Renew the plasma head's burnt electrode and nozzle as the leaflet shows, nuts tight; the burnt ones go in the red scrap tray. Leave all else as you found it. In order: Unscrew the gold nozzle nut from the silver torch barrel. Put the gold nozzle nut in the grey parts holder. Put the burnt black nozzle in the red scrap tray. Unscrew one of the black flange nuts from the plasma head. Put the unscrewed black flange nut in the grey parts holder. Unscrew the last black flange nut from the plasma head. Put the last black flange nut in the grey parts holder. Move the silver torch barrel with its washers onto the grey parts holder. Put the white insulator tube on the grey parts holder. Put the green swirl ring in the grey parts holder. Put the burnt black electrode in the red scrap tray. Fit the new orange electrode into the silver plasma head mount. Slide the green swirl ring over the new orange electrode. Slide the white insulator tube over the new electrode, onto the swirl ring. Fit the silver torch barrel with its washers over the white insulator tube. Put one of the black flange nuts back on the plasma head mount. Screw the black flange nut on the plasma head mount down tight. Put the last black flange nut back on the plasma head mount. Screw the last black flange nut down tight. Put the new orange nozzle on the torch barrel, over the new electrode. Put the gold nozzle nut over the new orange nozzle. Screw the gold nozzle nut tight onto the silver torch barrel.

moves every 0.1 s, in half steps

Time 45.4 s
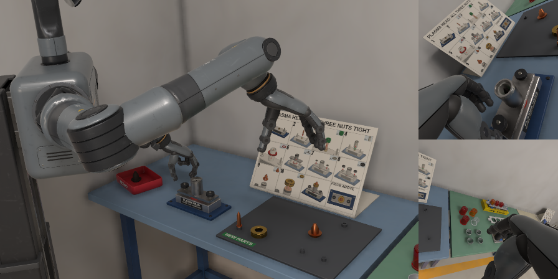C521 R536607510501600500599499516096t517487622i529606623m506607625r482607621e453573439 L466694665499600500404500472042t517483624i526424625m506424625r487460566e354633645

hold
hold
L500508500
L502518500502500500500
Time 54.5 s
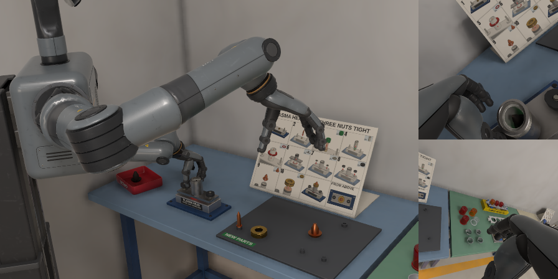C521 R536607509501600501599499516096t517487622i529606623m506607625r482607621e453573439 L475701669500600500434500425048t522489624i526424624m506424624r487460567e369646637

L494500532t498490499e496492514
L482500530t495491499
L469502522t493496499
L465502510t492501500
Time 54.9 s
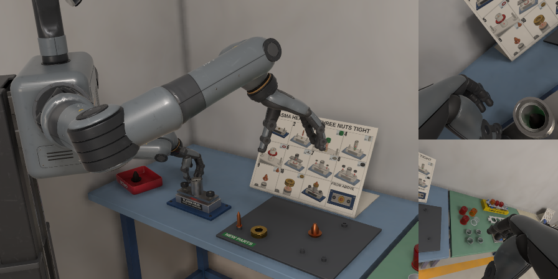C521 R536607510501600500599499516096t517487622i529606623m506607625r482607621e453573439 L472700674500600501435501424033t520473622i526424624m506424624r487460567e367644639

L466502498t493505501
L476502485t494509501
L485504476t497511501
L496504471t500512501
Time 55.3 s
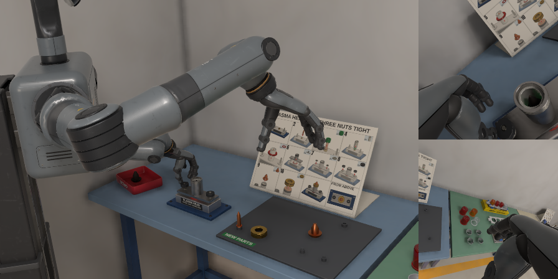C521 R536607510501600500599499516096t517487622i529606623m506607625r482607621e453573439 L467700671500600501435501424037t512478623i526424624m506424624r487460567e362643637

R500500496 L506502468t502511501
L516500472t504508501
L525500479t506503501
L529500492t507499501
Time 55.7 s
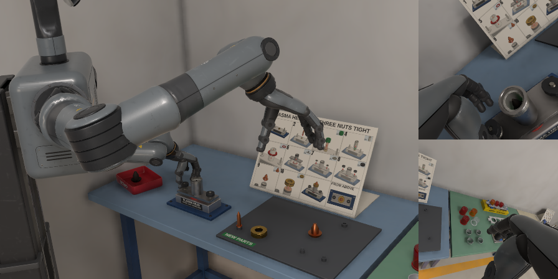C521 R536607509501600500599499516096t517487622i529606623m506607625r482607621e453573439 L470701666500600501434500425050t513491624i526424624m506424624r487460567e364645635

L530500504t506495501
L523500513t505492500
R501500504 L513498524t503490500
L502498529t501489499
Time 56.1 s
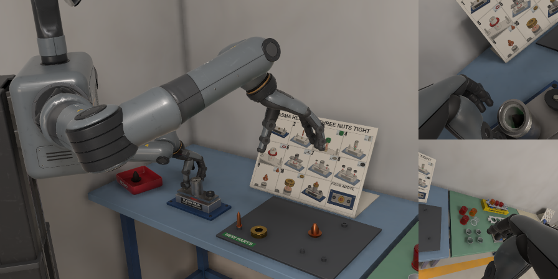C521 R536607509501600501599499516096t517487622i529606623m506607625r482607621e453573439 L475700669500600500434500425048t522488624i526424624m506424624r487460567e369646636

L494500532t498489499
L482500528500502500500t495491499
R498498504 L471502521500508502500e473480519
L468502510500514502500t493501500
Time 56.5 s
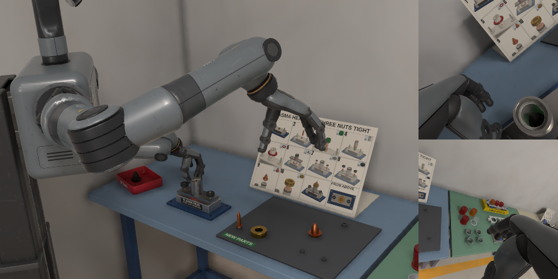C521 R536607510501600500599499516096t517487622i529606623m506607625r482607621e453573439 L472700674500600501432500427032t521473622i526424624m506424624r487460567e367644639

L470504494500514500500t493506501
L476504481500514500500t494509501
R500500496 L485504472500516500500t496512501
L496502467500514500500t499513501
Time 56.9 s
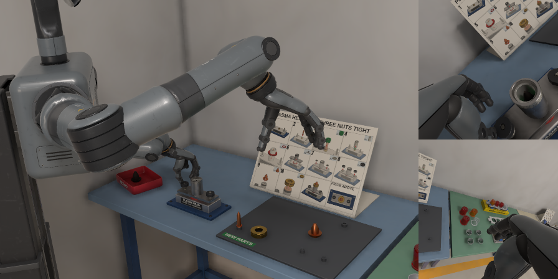C521 R536607510501600500599499516096t517487622i529606623m506607625r482607621e454573439 L468700671500600501424500435037t511478622i526424624m506424624r487460567e361640640

R500502496 L508502465500514500500t502512501
L506500468500514500500t505508501
R500500498 L489500474498514500500t507503501
L480502485498510500500t506499501
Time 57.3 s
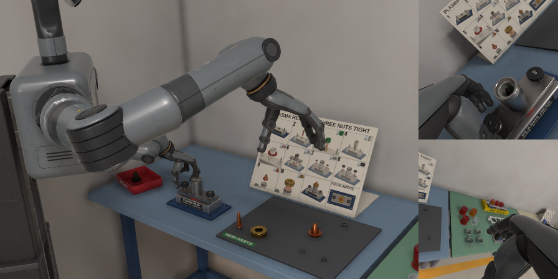C521 R536607509501600500599499516096t517487622i529606623m506607625r482607621e453573439 L467701665500600501418500443048t516488624i526424624m506424624r487460567e359639641

L487502494t502496500
R500500502 L494500501t501495500
L498500502500500500500
Lt500497500
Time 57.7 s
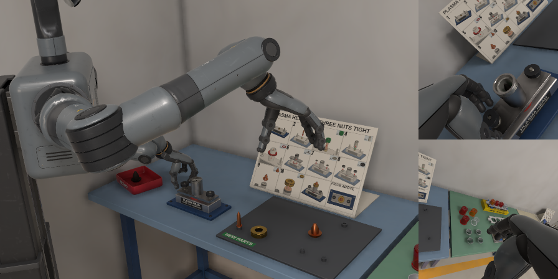C521 R536607509501600500599499516096t517487622i529606623m506607625r482607621e453573439 L466701664500600500417500444043t517484624i526424624m506424624r487460567e357637641

R500500500 L514500498500496500500
L537496495500492500500
L544494500500488500500
L536498515500486500500
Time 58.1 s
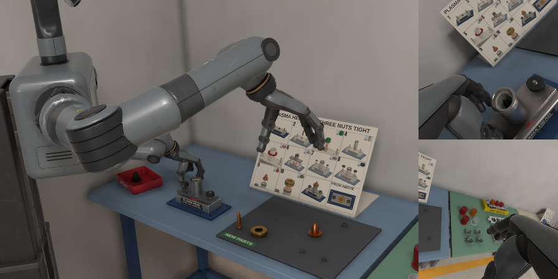C521 R536607509501600500599499516096t517487622i529606623m506607625r482607621e453573439 L473700664500600500421500438044t518484624i526424624m506424624r487460567e363642640

L523500527500486500500
L512498532502486500500
L500500534502486500500t497495499
L488502535500486500500t495494499e500498504
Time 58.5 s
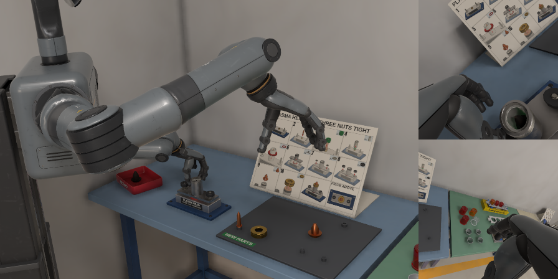C521 R536607509501600501599499516096t517487622i529606623m506607625r482607621e453573439 L476700670501600500429500430041t522482624i526424624m506424624r487460567e368645639

L476502531502488502500t493496499
L467502524502488502500t491500500
L464502512500490500500t492505500
L468502496t495507501
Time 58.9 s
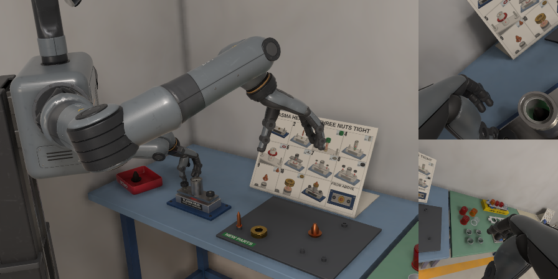C521 R536607510501600500599499516096t517487622i529606623m506607625r482607621e453573439 L469700674500600500435500424037t513478623i526424624m506424624r487460567e365644638

L478500483t499508501
L487500478t501506501
R502500498 L497500475t502504500
L507500475t503502500
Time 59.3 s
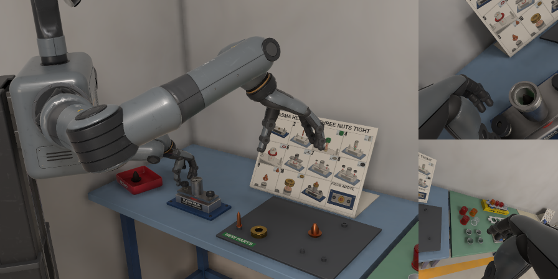C521 R536607509501600500599499516096t517487622i529606623m506607625r482607621e453573439 L467700669500600501435500424045t512486623i526424624m506424624r487460567e362643635

L505500474t504500500
L493502473t504498500
L486504480t503497500
L489502491t501497500
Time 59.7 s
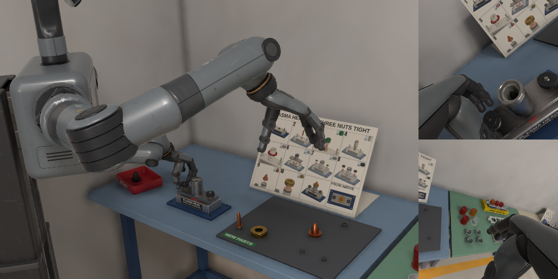C521 R536607509501600500599499516096t517487622i529606623m506607625r482607621e453573439 L466700664500600501435500424044t517485623i526424624m506424624r487460567e361644633

R500500502 L494500499
hold
hold
hold
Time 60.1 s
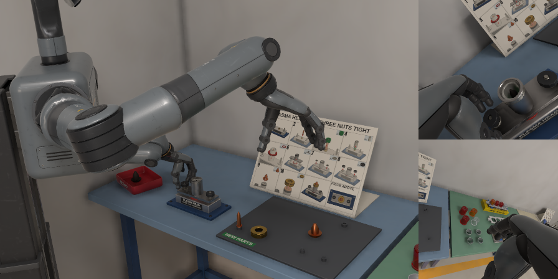C521 R536607510501600500599499516096t517487622i529606623m506607625r482607621e453573439 L466700664500600501435500424042t517483623i526424624m506424624r487460567e360643632

L500500500t500498500i500502500m500502500
Lt500492500i499508500m500507500
Lt500488500i499511500m500511500
Lt500489500i499511500m500511500
Lt500490500m500510500
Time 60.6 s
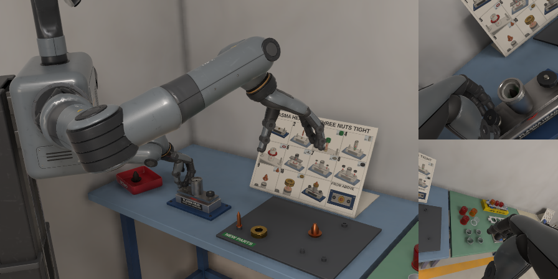C521 R536607510501600500599499516096t517487622i529606623m506607625r482607621e453573439 L466700664500600501435500424024t517474624i525433625m506434624r487460567e360643632

Lt500501500i500501500m500499500
Lt501495498i500502499m500500499r500500499
Lt501490497i500505498m500503498r500500497
Lt501487496i499507498m500505498
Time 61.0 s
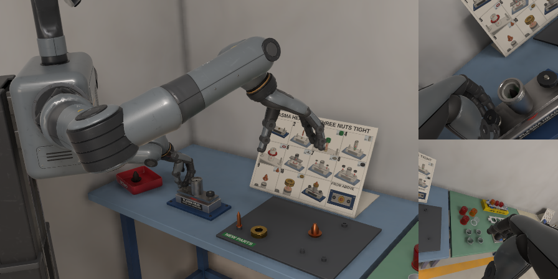C521 R536607509501600500599499516096t517487622i529606623m506607625r482607621e453573439 L466700664500600501435500424023t517473623i525433625m506434624r487460565e360643632

Lm500505498r500500497
Lt501488497i499508498m500506498r500500497
Lr500500497
Lr500500497
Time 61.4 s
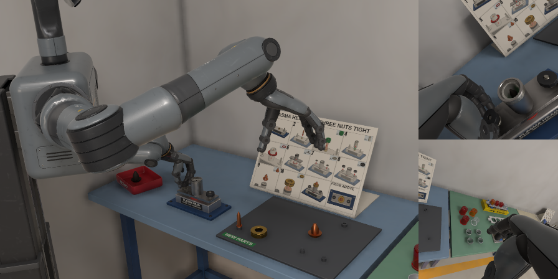C521 R536607510501600500599499516096t517487622i529606623m506607625r482607621e453573439 L466700664500600501435500424021t516472623i525434625m506435624r487460561e360643632

Lr500500497
L500496500
L500492500t502488497r500499498
hold
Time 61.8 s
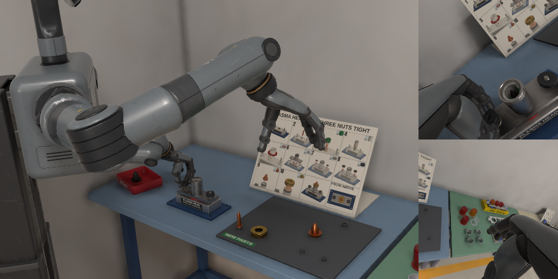C521 R536607510501600500599499516096t517487622i529606623m506607625r482607621e453573439 L466700664500600501435500424021t516472623i525434625m506435624r487460558e360643632

hold
Lr500499499
hold
L500498500
L500490500
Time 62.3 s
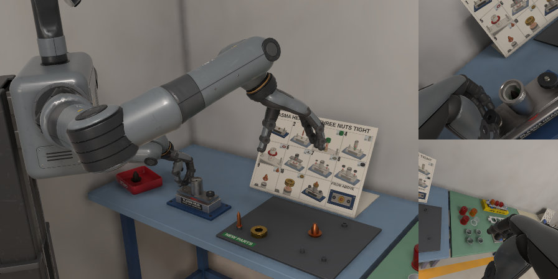C521 R536607510501600500599499516096t517487622i529606623m506607625r482607621e453573439 L466699664500600501435500424021t517472623i525434625m506435624r487458557e360643633

L500480500
L500472500
L500468500
L500466500
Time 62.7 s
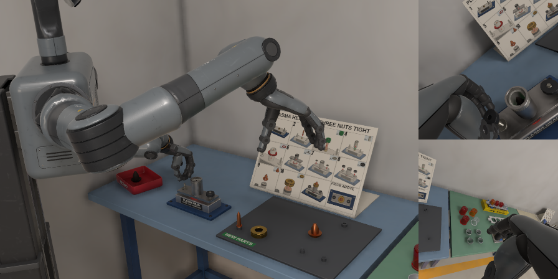C521 R536607510501600500599499516096t517487622i529606623m506607625r482607621e453573439 L466693664500600501435500424021t517472623i525434625m506435624r487458557e360643633

L502464498e502496512
L518464486e516504514
L540468473
L564476458
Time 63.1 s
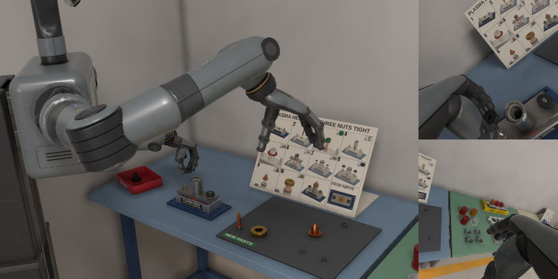C521 R536607510501600500599499516096t517487622i529606623m506607625r482607621e453573439 L472685660500600501435501424021t517472623i525434625m506435624r487458557e364644635

L579490445
L586500442
L586508442
L586514440
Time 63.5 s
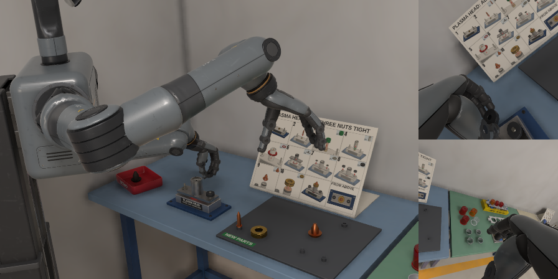C521 R536607509501600500599499516096t517487622i529606623m506607625r482607621e453573439 L491686647500600501435500424021t517472623i525434625m506435624r487458557e383652634

L584520442
L582526444e583512484
L580532443e579506484
L577540447
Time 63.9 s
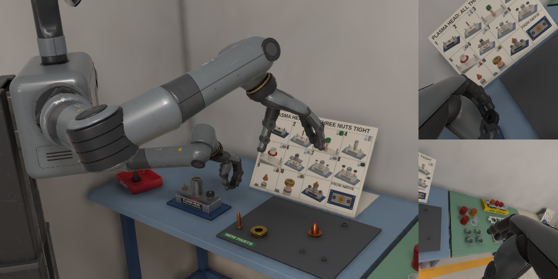C521 R536607510501600500599499516096t517487622i529606623m506607625r482607621e453573439 L509692635499600501435500424021t517472623i525434625m506435624r487458557e402655630

L573550449
L562564455e561496479
L549572466e552490503
L529568481e533492510
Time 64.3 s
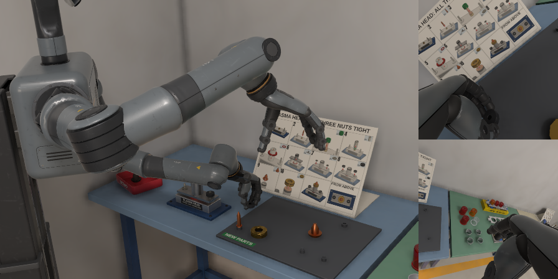C521 R536607509501600500599499516096t517487622i529606623m506607625r482607621e453573439 L522707626499600501435500424021t517472623i525434625m506435624r487458557e416654626

L509556495e514496504
L500538500
L498524500
L498512500
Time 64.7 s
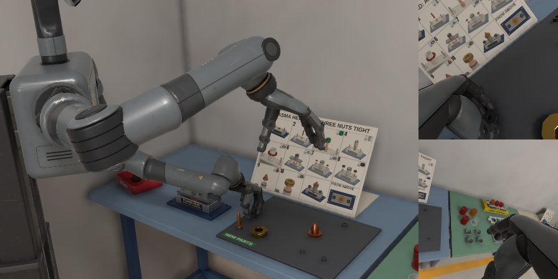C521 R536607510501600500599499516096t517487622i529606623m506607625r482607621e453573439 L522714626500600501435500424021t517472623i525434625m506435624r487458557e418654627

hold
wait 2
L498502502t500494499i500504499m500503499
L498500502t500499500i500499500m500500501
Lt500501500m500499500
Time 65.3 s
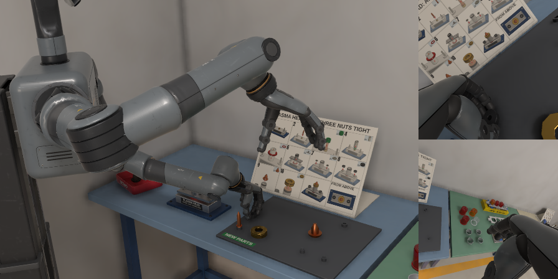C521 R536607509501600500599499516096t517487622i529606623m506607625r482607621e453573439 L522714626500600500435500424023t517474623i525433625m506435625r487458557e418654627

L500500500t500501500i500498500m500498500
Lt500502500i500498500m500498500
Lt500502500i500497500m500497500
Lt500507500i501493500m500492500r500501504
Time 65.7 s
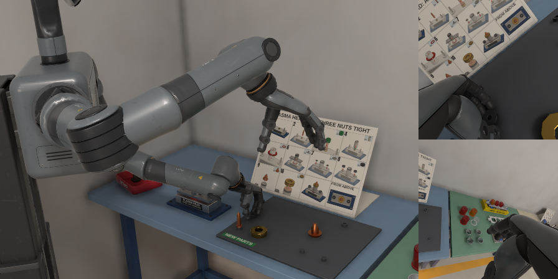C521 R536607510501600500599499516096t517487622i529606623m506607625r482607621e453573439 L522714626500600500435500424028t516476623i526430625m506432624r487458557e418654627

Lr500501505
Lr500502506
Lr500501505
Lr500500504
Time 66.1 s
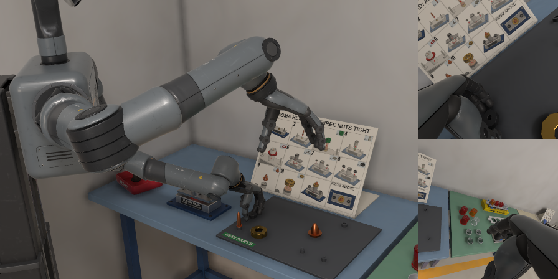C521 R536607509501600500599499516096t517487622i529606623m506607625r482607621e453573439 L522714626500600500435500424040t516481623i526425625m506425624r487460564e418654627

Lr500500503
L498496500
L498478500r500500501
L498460502500502500500
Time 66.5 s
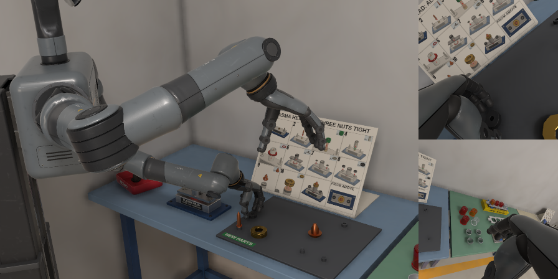C521 R536607510501600500599499516096t517487622i529606623m506607625r482607621e453573439 L522711625500600500434500425040t516482623i526425625m506425624r487460566e418654627

L487444508500516500500
L474438517500530502500
L459446525500536502500
L446456531500538500500
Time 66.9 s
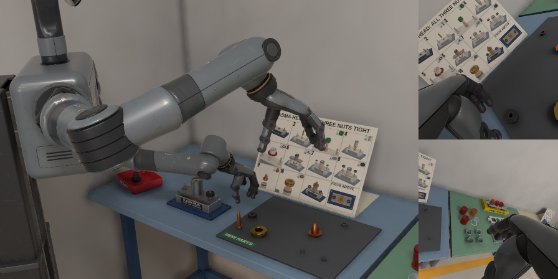C521 R536607509501600501599499516096t517487622i529606623m506607625r482607621e453573439 L515699630500600501419500441040t516482623i526425625m506425624r487460567e409654634

L439464535500540500500e425480567
L437470536500538500500
L437478536498538502500
L435484538498538502500
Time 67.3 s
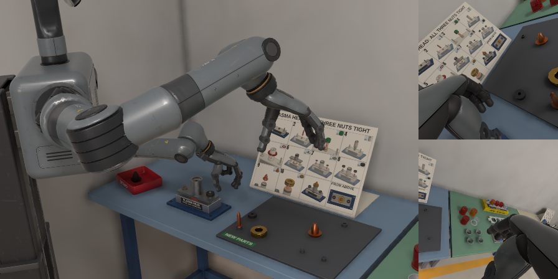C521 R536607510501600501599499516096t517487622i529606623m506607625r482607621e453573439 L501692638500600501406500467040t516482623i526425625m506425624r487460567e392648648

L433488538500538500500
L437496534500536500500
L452506526498528500500
L472514517498518500500
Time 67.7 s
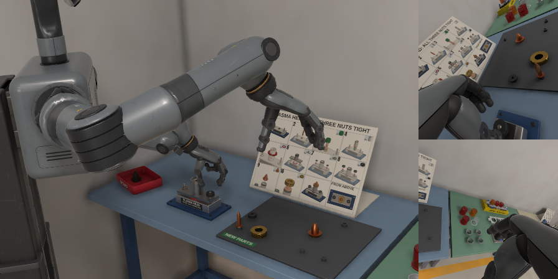C521 R536607510501600500599499516096t517487622i529606623m506607625r482607621e453573439 L489692644501600500400501491040t516482623i526425625m506425624r487460567e378636659

L489512509
L498506502
hold
hold
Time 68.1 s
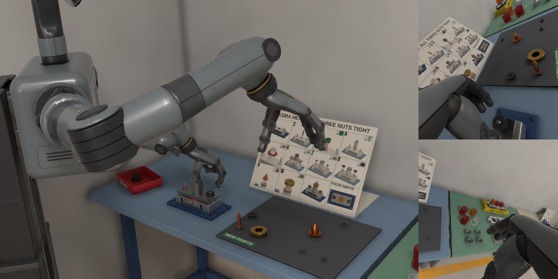C521 R536607509501600500599499516096t517487622i529606623m506607625r482607621e453573439 L489693645500600500400500492040t516482623i526425625m506425624r487460567e376635660

L500510500500500502500
L500520500
L500524500
L500526500
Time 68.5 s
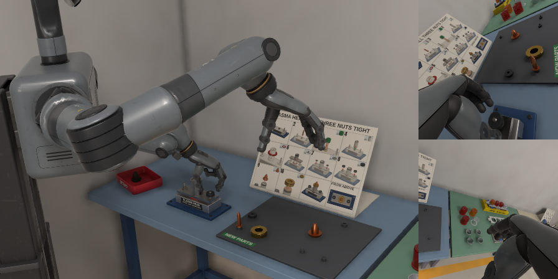C521 R536607510501600500599499516096t517487622i529606623m506607625r482607621e453573439 L489698645500600500400500492040t516482623i526425625m506425624r487460567e377636659

L500526500
L500520500
L500512500
hold
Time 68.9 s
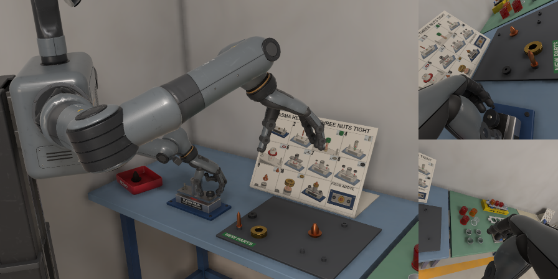C521 R536607510501600500599499516096t517487622i529606623m506607625r482607621e453573439 L489701645500600500400500492040t516482623i526425625m506425624r487460567e377637658

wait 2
Lt500494500i499506500m500505500
Lt500489500i499511500m500511500
Lt500488500i499512500m500512500
Lt500498500i500501500m500501500
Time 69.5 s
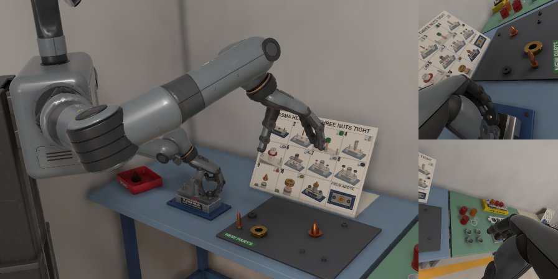C521 R536607510501600500599499516096t517487622i529606623m506607625r482607621e453573439 L489701645500600500400500492024t516474624i525433625m506434625r487460567e377637658

Lt501491497i500504498m500502498r500500499
Lt503476492i499511496m500509495r500500497
Lt505465485i499518494m500516493
Lr500500497
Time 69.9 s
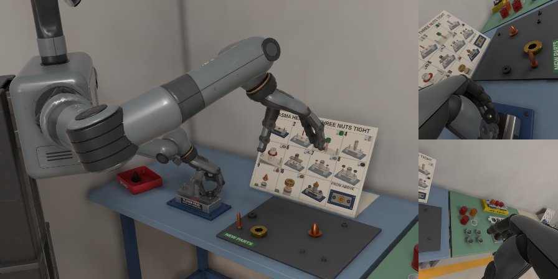C521 R536607510501600500599499516096t517487622i529606623m506607625r482607621e453573439 L488702645499600500400500492020t516471623i525434624m506435623r487460564e377637658

L502498500500492500500t505468487i499518494m500515494r500500497
L502498500500476500500t504475491i499515496m500511496r500500497
L502498500500454500500t505471489i499517495m500513495r500500497
L502500498500428500500t504474491i499515496m500511496r500500497e503558412
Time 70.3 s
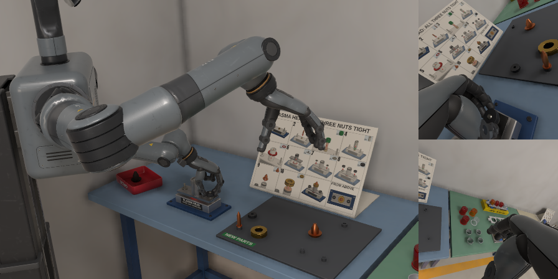C521 R536607510501600500599499516096t517487622i529606623m506607625r482607621e453573439 L488702645499600499405499467020t516471623i525434624m506436623r487460560e376642650

L502500498500412500500t505470488i499517494m500512495
L502500498502410500500t505467486i498519494m500514494r500499498
L502500500502420500500t505465485i498519493m500515493r500499498
L502500500502442500500
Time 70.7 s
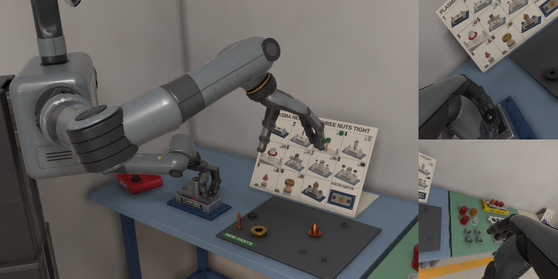C521 R536607509501600500599499516096t517487622i529606623m506607625r482607621e453573439 L488702644500600499441499419020t515471623i525435624m506436624r487459558e382654629

L502500500502464500500t506465485r500499499
hold
hold
hold
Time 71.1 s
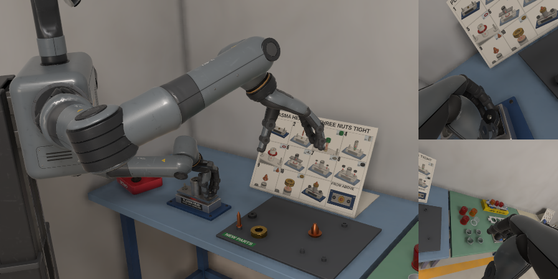C521 R536607510501600500599499516096t517487622i529606623m506607625r482607621e453573439 L488702644500600500450500413019t515471623i525435624m506436623r487458557e385655624

hold
Lt504481494i499510497m500508497
Lt501500500i500501500m500501500
Lt500501500i500499500m500499500
Lt500501500i500498500m500498500
Lt500501500i500498500m500498500
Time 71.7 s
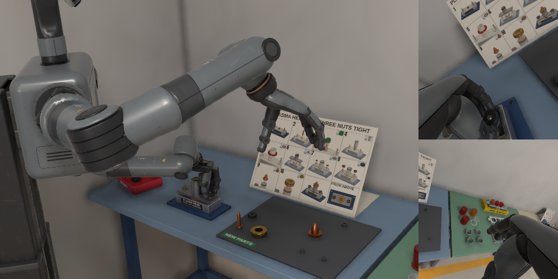C521 R536607509501600500599499516096t517487622i529606623m506607625r482607621e453573439 L489702644500600500450500413025t515475623i525433624m506434624r487458557e385655624

Lt500501500i500497500m500497500
Lt501508500i501492500m500491500r500500503
Lt502510500i501492500r500501505
Lt502507500m500493500r500503507
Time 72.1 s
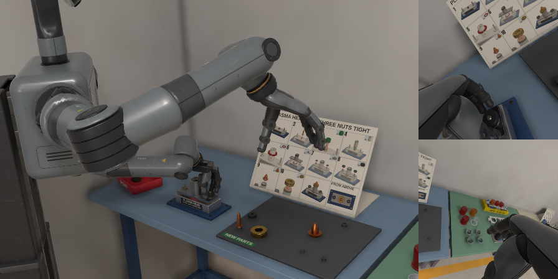C521 R536607509501600500599499516096t517487622i529606623m506607625r482607621e453573439 L489702644500600500450500413041t516482623i526425625m506426624r487459561e385655624

Lt501502500r500501509
Lr500500509
Lr500499504
hold
hold
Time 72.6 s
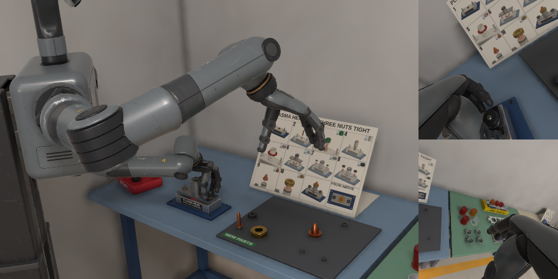C521 R536607509501600500599499516096t517487622i529606623m506607625r482607621e453573439 L489702644500600500450500413043t517483623i526424625m506424624r487460569e385655624

L518498504498504500500r500500499
L533496508498508500500e528500518
L534496516500510500500r500500498e527498524
L528500522500510500500
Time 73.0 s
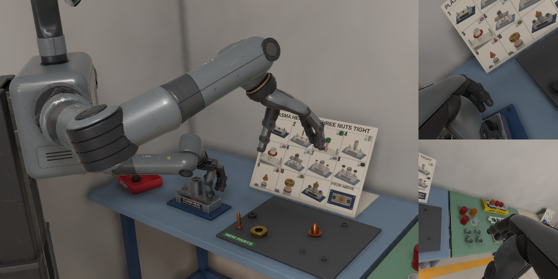C521 R536607509501600500599499516096t517487622i529606623m506607625r482607621e453573439 L494701646500600499446499416045t516485623i526424625m506424624r487460568e390655627

L521498527500510500500t500497500m500500501
L510498530502510500500t500494500
L500500530502510498500t498492500
L488502529500510500500t496492500
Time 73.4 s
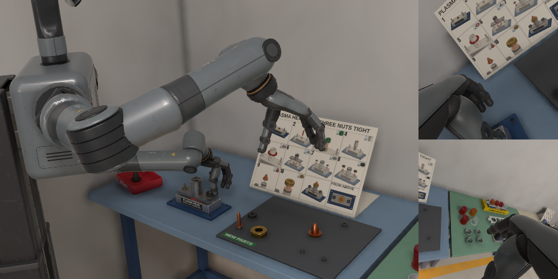C521 R536607509501600501599499516096t517487622i529606623m506607625r482607621e453573439 L498701650500600500440500420045t522485624i526424625m506424625r487460567e391655631

L477502525500510500500t493493499
L467502518500510500500t491498499
L465502504t492504500
L471502488500504500500t494507501
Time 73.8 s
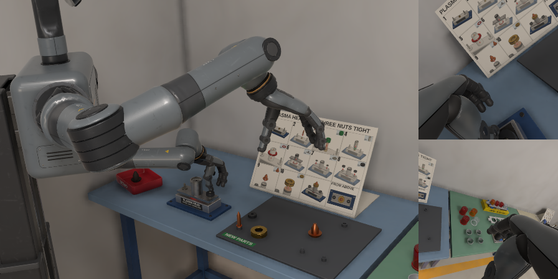C521 R536607510501600500599499516096t517487622i529606623m506607625r482607621e453573439 L492701654500600499436499423035t515475623i526424625m506424625r487460567e385653633

L482500480t498507501
L493500475t500507500
R500500498 L505500472t502505500
L512500471t504505500
